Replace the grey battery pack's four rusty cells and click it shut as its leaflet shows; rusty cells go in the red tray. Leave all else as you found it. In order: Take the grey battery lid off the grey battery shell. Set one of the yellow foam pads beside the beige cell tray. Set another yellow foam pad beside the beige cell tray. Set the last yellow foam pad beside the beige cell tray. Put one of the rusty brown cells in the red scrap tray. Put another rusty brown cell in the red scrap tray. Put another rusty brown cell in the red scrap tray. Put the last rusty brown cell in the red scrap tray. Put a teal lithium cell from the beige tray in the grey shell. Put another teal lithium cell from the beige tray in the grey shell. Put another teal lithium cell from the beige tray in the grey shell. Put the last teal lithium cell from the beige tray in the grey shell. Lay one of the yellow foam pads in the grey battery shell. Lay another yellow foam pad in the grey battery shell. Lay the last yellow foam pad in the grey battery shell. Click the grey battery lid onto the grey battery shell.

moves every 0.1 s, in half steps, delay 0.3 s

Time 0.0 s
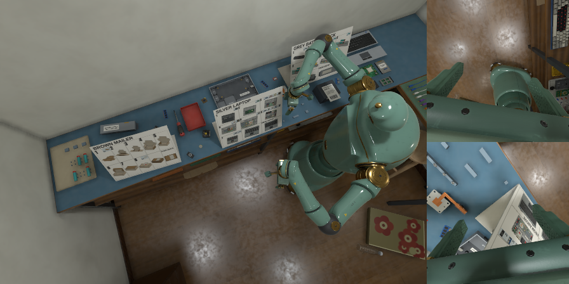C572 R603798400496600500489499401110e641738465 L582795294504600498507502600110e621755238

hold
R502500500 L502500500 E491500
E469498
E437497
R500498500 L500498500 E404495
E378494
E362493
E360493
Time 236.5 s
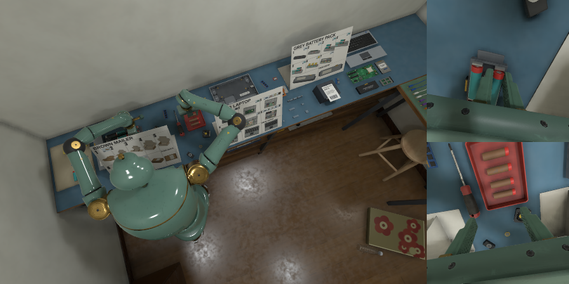C572 R461802388502600496594499533073e524748356 L366832376496600500535502406017e329745323

L500500500505500487500
L501498498504500489500
L501498496504500491500
hold
hold
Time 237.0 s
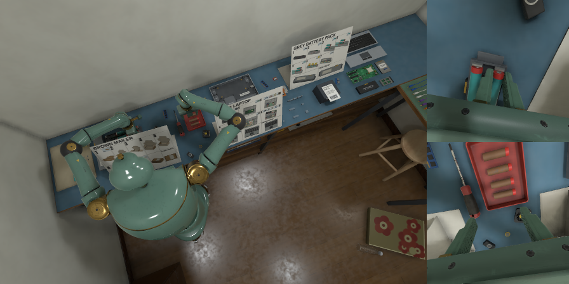C572 R461802388502600496594499533073e524747356 L366832376505600504535502406017e322748321

L500502500
L500504500500500500514
L501502498500500500505
hold
hold
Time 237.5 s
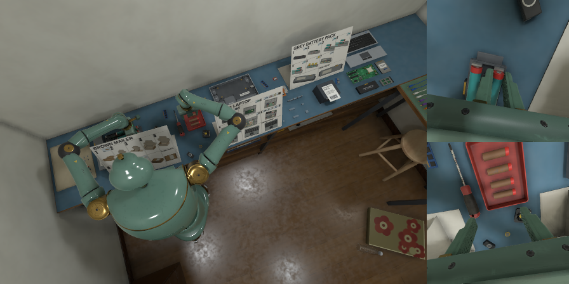C572 R461802388502600496594499533073e524747356 L366832376508600505536502407025e321749320

L500500500
hold
hold
L500494500
L500488500
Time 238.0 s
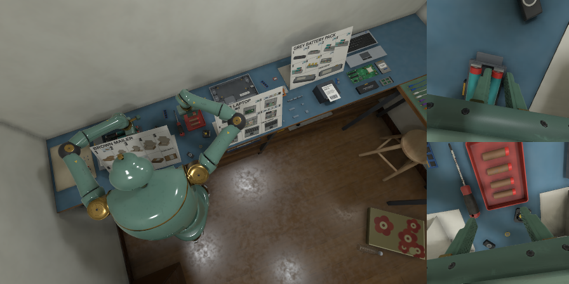C572 R461802388502600496594499533073e524747356 L366832376508600505535501407022e321749320

L498476499
L499470497
L501478498
hold
hold
hold
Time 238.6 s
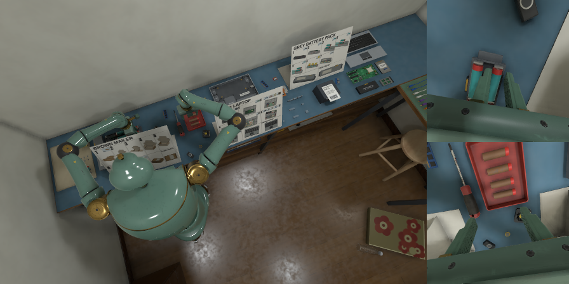C572 R461802388502600496594499533073e524747356 L366827376508600505535502407022e320746319

L487484495499500504505
L470468488496498509504
L453454484493496517500
L437450480493494519500
L425462477495484513500e468480466
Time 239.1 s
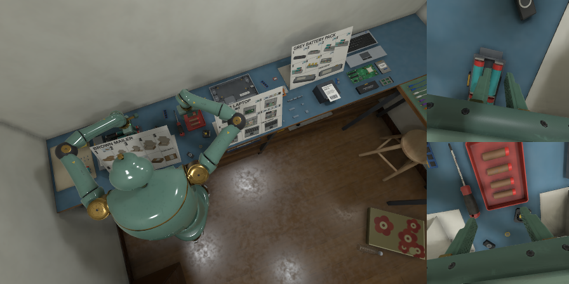C572 R461802388502600496594499533073e524747356 L362824375505600504536502407027e319744318

L418480472498472506500
L415492469497468501500e446504451
L414496468498468499500e445514448
L412496468500468500500
L410494467499468502505
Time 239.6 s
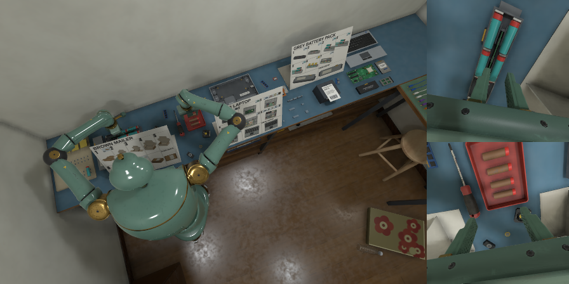C572 R461802388502600496594499533073e524747356 L339815367496600500555502417026e310739308

L412492468499468502500e462508449
L419496466500468500496e460520448
L425498462500468500500e463524447
L431498456499468502500
L443500448497466501500
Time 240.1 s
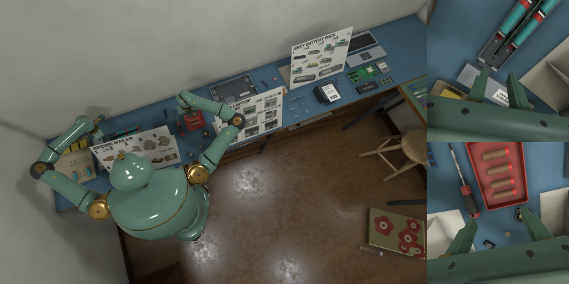C572 R461802389502600496594499533073e524748356 L315814358496600499578502438027e297743292

L453498445500464500500e472520440
L457500440500464500500
L458502438500464500500
L461502440498464499500e482522435
L463502440497466501500e485528438
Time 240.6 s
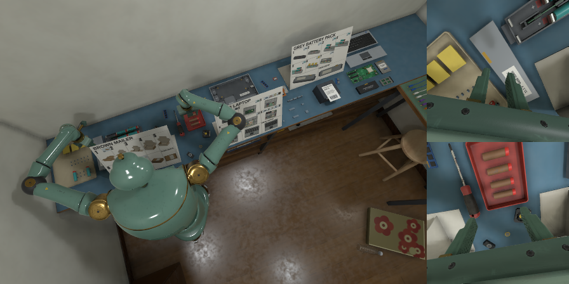C572 R461802388502600496594499533073e524748356 L300814342497600498595502468027e288747275

L467500437499466502500
L475500437500464500500
L490504434498464499500
L503506432498464499500
L517510429500464500500
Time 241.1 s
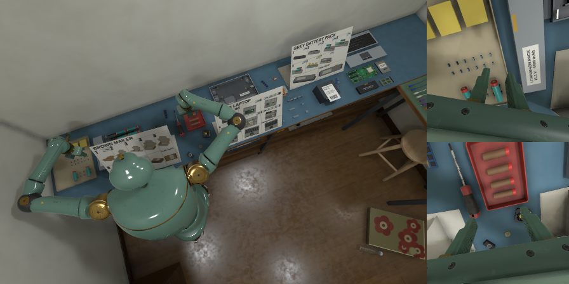C572 R461802388502600496594499533073e524748356 L292815327498600497600502498027e284754256

L524516428500466500500
L524526434498470499500
L520534443498474499500
L512540464498484499500
L504538484
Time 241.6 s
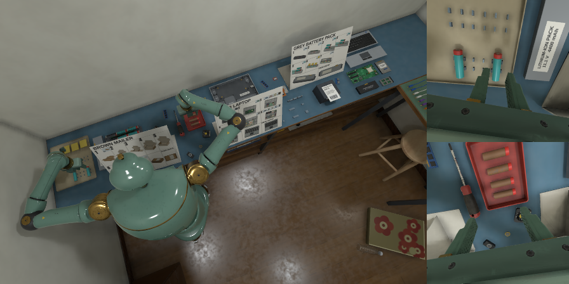C572 R461802388502600496594499533073e524748356 L297820306500600497594501533027e286765237

L500524494
hold
hold
hold
hold
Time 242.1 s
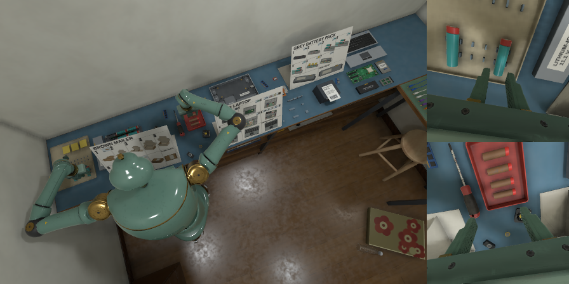C572 R461802388502600496594499533073e524748356 L298827302500600496593502537027e287769233

hold
L502500501
hold
L500500500
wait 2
L501506498
L503514499
L503518499
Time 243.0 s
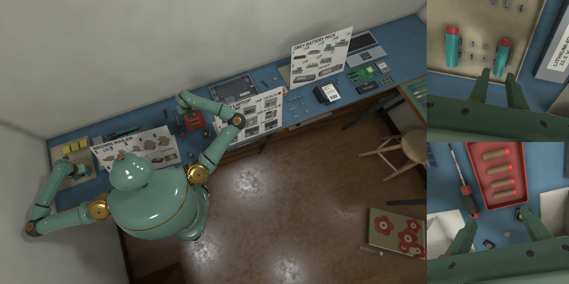C572 R461802388502600496594499533073e524748356 L298827302500600496593502537027e287769233

L503518499500498500500
L503518499
L501514498
L501508498
hold
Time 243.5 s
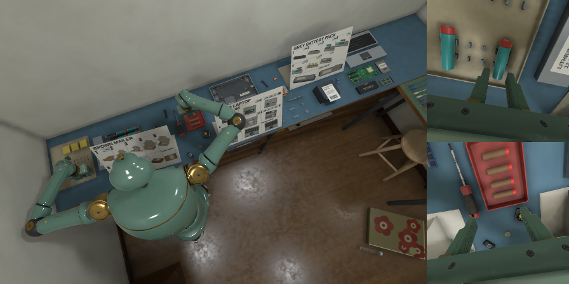C572 R461802388502600496594499533073e524748356 L298831302500600496592502538027e287769234

hold
L500498500500500500493
hold
L500500500500500500493
hold
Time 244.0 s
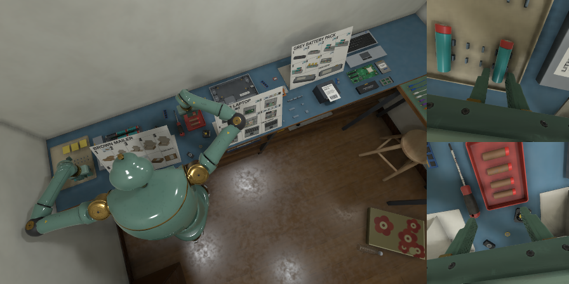C572 R461802388502600496594499533073e524748356 L298833302500600496592502538026e287769233

hold
hold
L500500500500500500514
L500500500500500500504
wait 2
L501498498
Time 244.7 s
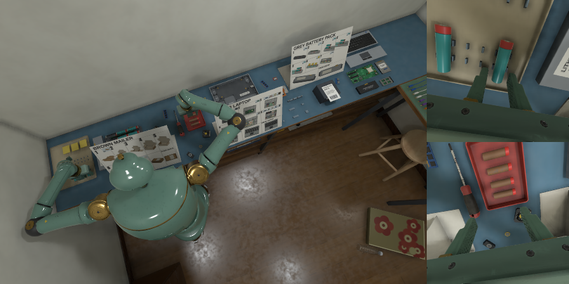C572 R461802388502600496594499533073e524748356 L298833302500600496592502538029e287769234

L501496498
L501494498
hold
hold
L500500500500500500493
hold
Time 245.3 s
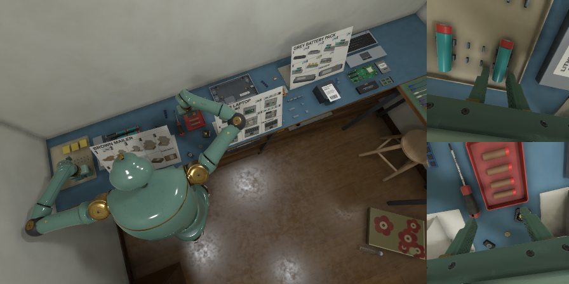C572 R461802388502600496594499533073e524748356 L298832302500600496592502538029e287769233

L500500500500500500493
L500498500500500500493
L501498498500500500493
hold
L500500500500500500493
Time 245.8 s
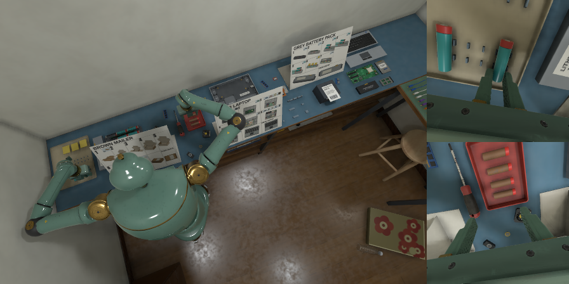C572 R461802388502600496594499533073e524748356 L298832302500600496592501538018e287769234

L500500500
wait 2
L500482500
L497464501
L494446515
L492436531
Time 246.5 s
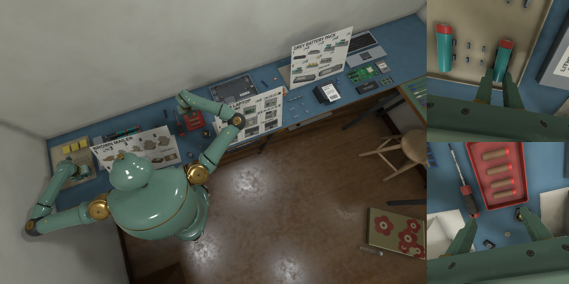C572 R461802388502600496594499533073e524748356 L298832302500600495592502538017e287769233

L494446538499506502500
L493464540500514500500
L493480545500522500500
L496490550502530501500
L498498549502534501500
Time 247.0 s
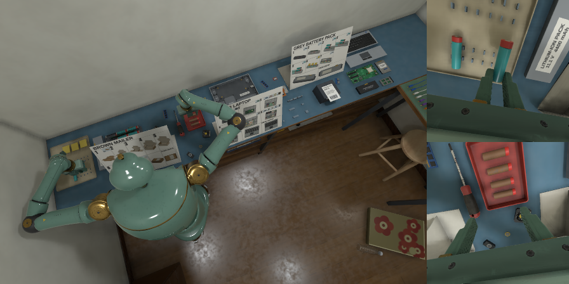C572 R461802388502600496594499533073e524748356 L296817310500600495594502533017e285763241

L499500547502536501500
L499498547502534501500
L499496547502534501500
L500498545500534500500
L500498545500534500500
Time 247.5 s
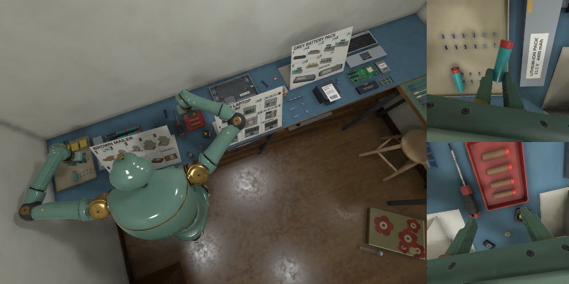C572 R461802388502600496594499533073e524748356 L295816324498600496600502502017e284757255

L500498545502534501500
L503500542502534501500
L510502540502534501500
L516502541502534501500
L523504539500534500500
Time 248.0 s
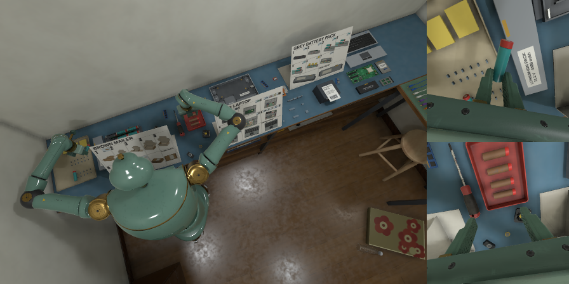C572 R461802388502600496594499533073e524748356 L295816337497600496595502469017e285755268

L528504537500534500500
L531502536502534501500
L529502535502534501500
L528502537500534500500
L529502535500534500500
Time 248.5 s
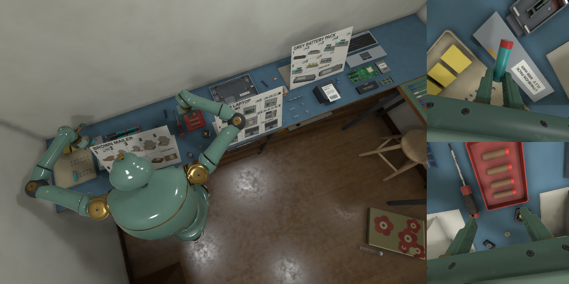C572 R461802388502600496594499533073e524748356 L301818349496600498580502440017e288755280

L527500534502534501500
L527502534502534501500
L528504537501534498500
L531508536500534500500
L527516530502528501500
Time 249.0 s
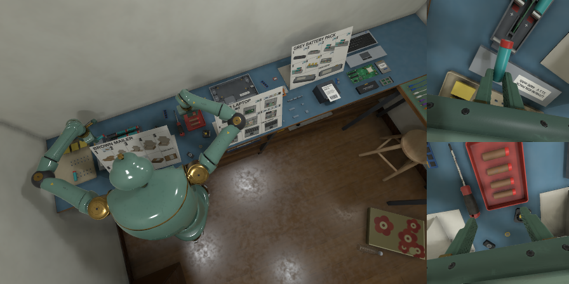C572 R461802388502600496594499533073e524748356 L309818359495600499558502419017e292756291

L522528520502520501500
L515532510
L509530506
L506518502
hold
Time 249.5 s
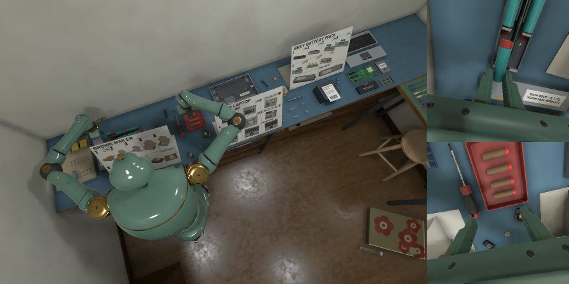C572 R461802388502600496594499533073e524748356 L316825368495600500535502407017e296761299

hold
hold
hold
L499504497499502504500
L499508497497502507500
L499506497498500506500
